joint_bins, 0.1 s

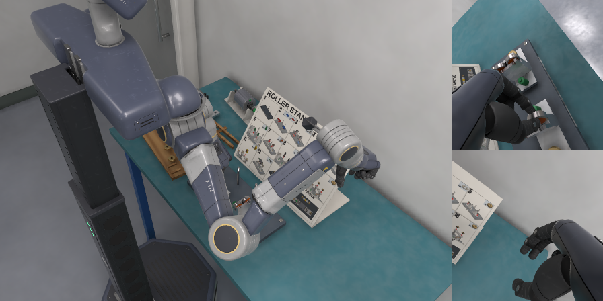R joints 96 70 -49 95 78 -94 -13, 370 -519 369, 0 0 -100, 100 0 0, 37, tips 15 21 124, 24 73 125, 6 73 125, -10 41 66, -22 39 60. L joints -7 33 -73 104 31 -86 4, 219 -135 135, 0 21 -98, -6 98 21, 0, tips 17 -36 125, 17 -56 126, 6 -45 63, -10 -43 56, -22 -42 51. Torso joints 734. Base. Camera -266 -852 1130, 42 56 -71, 80 -61 0

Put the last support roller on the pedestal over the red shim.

128 128 128 128 128 128 128 99 128 128 128 128 128 128 128 128 128 128 128 128 128 128 128 145 117 120 135 123 136 118 0 128 128 128 128 128 128 128 128 128 128 128 128 128 128 128 128 128 128 128
